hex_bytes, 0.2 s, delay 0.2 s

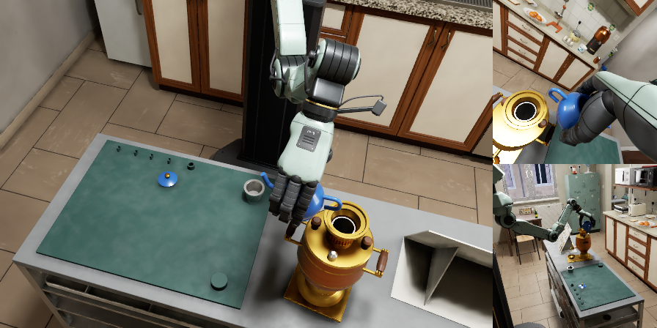R 142 716 515, 0 100 -1, -41 0 -91, 91, tips 19 6 149, 26 116 152, 5 115 150, -17 113 146. Base. Camera 1093, 3 77 64, 100 -4 0

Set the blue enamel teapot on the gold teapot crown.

9317A17ED8087F782257F800800800816800800800800800800800800800800800
